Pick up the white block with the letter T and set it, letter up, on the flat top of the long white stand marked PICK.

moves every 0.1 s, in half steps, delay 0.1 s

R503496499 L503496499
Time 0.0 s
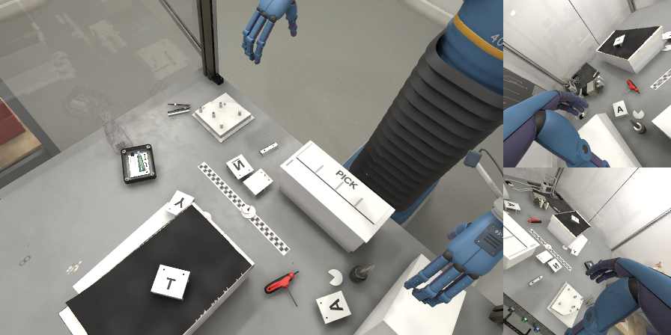C560 R523641419500600500427500431116t515473639i523611642m506611642r489611637e533652540 L591649288500600500573500569116t515527639i523389642m506389642r489388637e684692308

R500496491t500503501i500496500m500496500r500496500
R496498478499498502500t500506502i500493500m500493500r500493500
R487502455499494502500t500509502i500491500m500490500r500490500
R477504435499492502500t500510501i500490500m500490500r500490500
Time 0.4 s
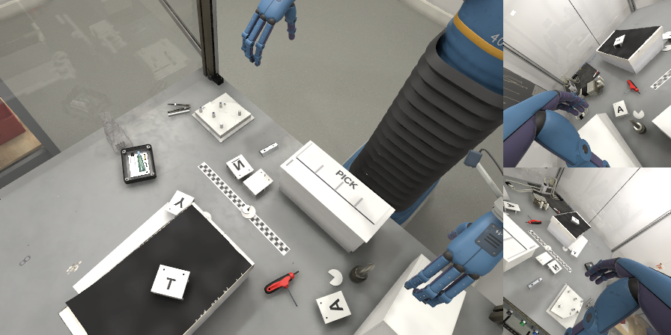C560 R522641416500600500428500431112t515478640i523605642m506605642r489606637e533653537 L591648288501600500573500569116t515527639i523389642m506389642r489388637e684691308

R469508415499490502500i500490500m500490500r500490500 L504498500
R464508403498488504500t500505502i500495500m500495500r500495500 L504498500
R461508395497486505500t500503502i500496500m500496500r500496500
R462508393496486504500t500505503i500499500m500499500
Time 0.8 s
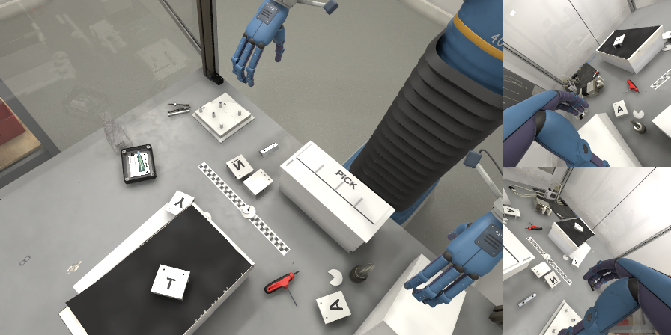C560 R514643398499600499434499425092t515487642i523595642m506595642r490595637e529657521 L591649288501600500573500569116t515527639i523389642m506389642r489388637e684692308

R460510392496486504500t500508503i500496500m500498500
R460512392496486504500t500501499i500499500 L502496501
R460512392497488505500t500501500i500498500
R461510395496488504500t500496497i500501500
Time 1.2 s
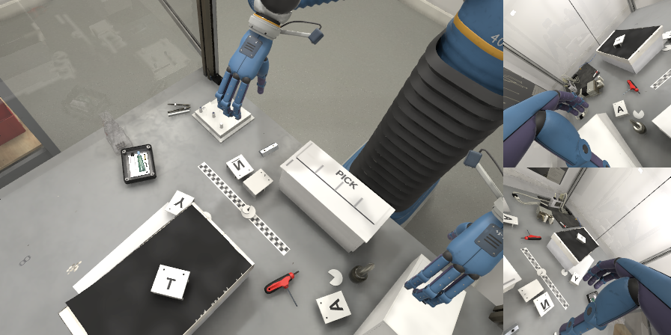C560 R505646375497600497442496419084t515492644i523592642m506593642r490593637e527660501 L591649288501600500573500569116t515527639i523389642m506389642r489388637e684691308

R462508393496486504500t500499497
R462508393496486504500e504494412
R462510393496486504500
R460508392495486506500
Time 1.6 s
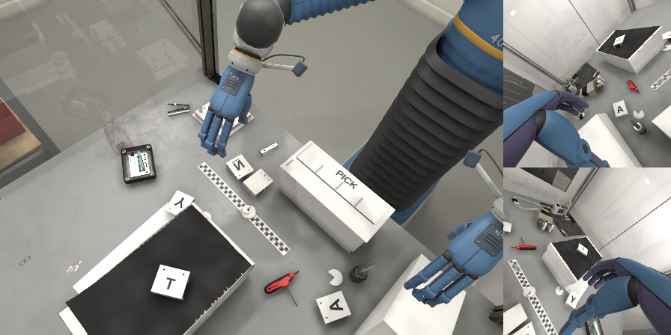C560 R497649353496600495450494414087t515490641i523592642m506592642r490593637e527660482 L591649288501600500573500569116t515527639i523389642m506389642r489388637e683691308

R460510392495486506500
R460510392496488504500
R461510395496488504500
R461508395497486505500
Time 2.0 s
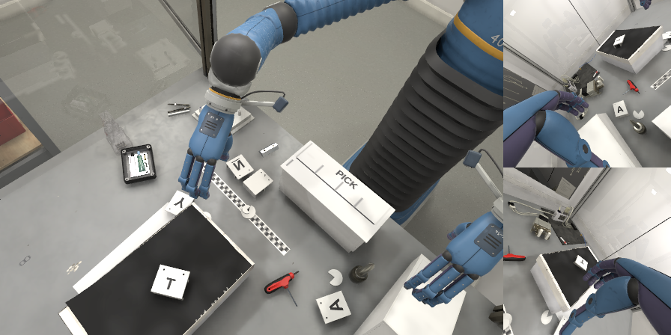C560 R488652330494600493459491409087t515490641i523592642m506592642r490593637e530657463 L591649288501600500573500569116t515527639i523389642m506389642r489388637e683691308

R461508395497488505500
R460510392496490504500
R459514394496492504500
R458518398
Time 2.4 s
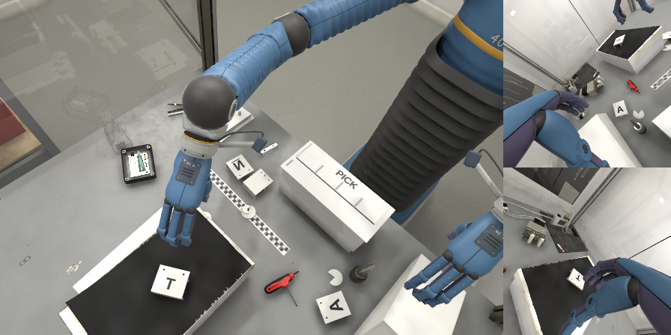C560 R479655308493599491467489406087t515490641i523592642m506592642r490593637e536650442 L591649288501600500573500569116t515527639i523389642m506389642r489388637e683691308

R462526407
R468532421498500504500 L504496502
R479536444
R489534470
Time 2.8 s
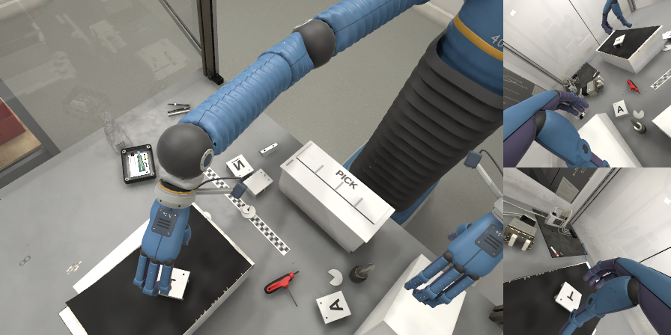C560 R471661289493599491469489406087t515490641i523592642m506592642r490593637e546637419 L591649288500600500573500569116t515527639i523389642m506389642r489388637e683691308

R496524491
hold
hold
hold
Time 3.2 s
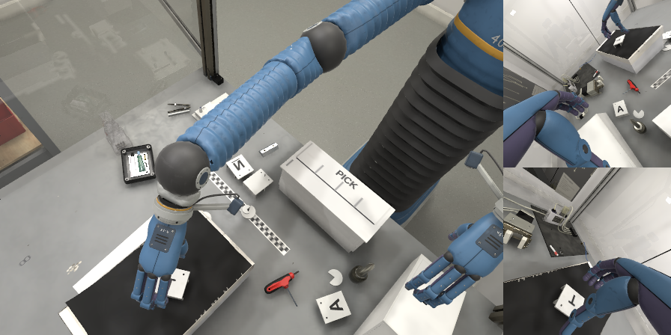C560 R470666286492599490468488406087t515490641i523592642m506592642r490593637e551633412 L591649288500600500573500569116t515527639i523389642m506389642r489388637e684691308

R503496504
hold
hold
hold
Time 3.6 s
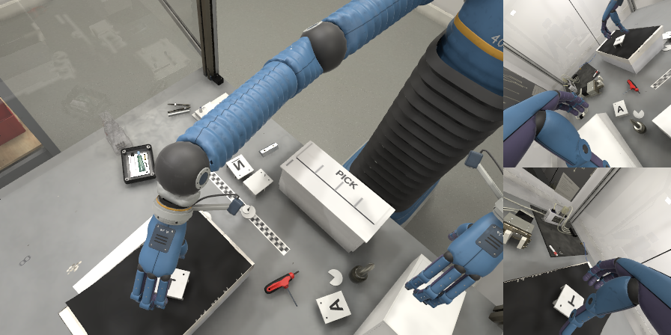C560 R470666286492599490468488406087t515490641i523592642m506592642r490593637e551633412 L591649288500600500573500569116t515527639i523389642m506389642r489388637e683691308

hold
R503494508
R504492509
R506492510
R505494507
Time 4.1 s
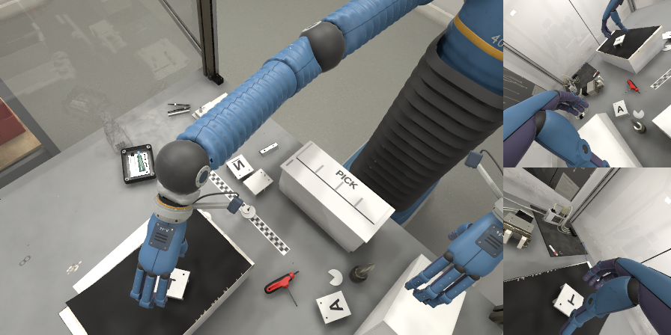C560 R470665286492599490468488406087t515490641i523592642m506592642r490593637e550634413 L591649288500600500573500569116t515527639i523389642m506389642r489388637e683691308

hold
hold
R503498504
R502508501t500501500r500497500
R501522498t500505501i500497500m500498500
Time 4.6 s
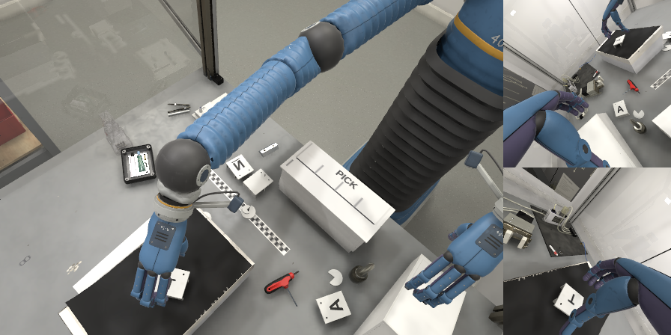C560 R470665287492599490468488406087t515490641i523592642m506592642r490593637e550635413 L591649288500600500573500569116t515527639i523389642m506389642r489388637e683691308

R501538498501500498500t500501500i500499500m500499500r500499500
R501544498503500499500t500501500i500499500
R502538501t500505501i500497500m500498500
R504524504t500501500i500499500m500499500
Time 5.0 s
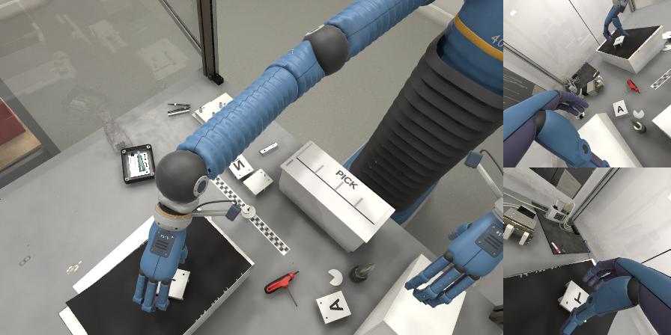C560 R469673285493599491468489406083t515493642i523591642m506591642r490591637e553634410 L591649288500600500573500569116t515527639i523389642m506389642r489388637e683691308

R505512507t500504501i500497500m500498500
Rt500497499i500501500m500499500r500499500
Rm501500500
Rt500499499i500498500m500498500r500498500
